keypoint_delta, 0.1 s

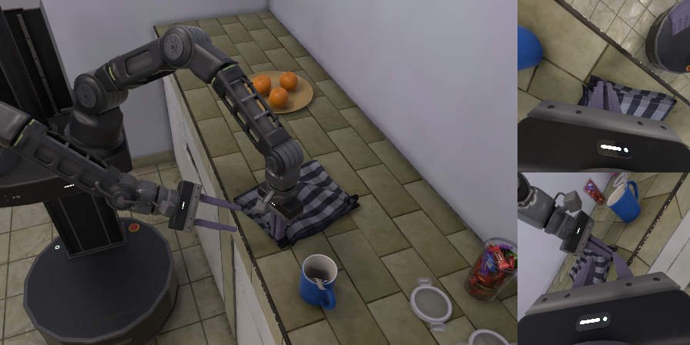R -45 773 638, 91 41 7, -19 56 -81, 40. L 67 852 658, 0 100 0, -67 0 74, 6. Camera 879, 2 70 72, 100 -2 0

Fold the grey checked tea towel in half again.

R500500500 L490502494498500505503500497
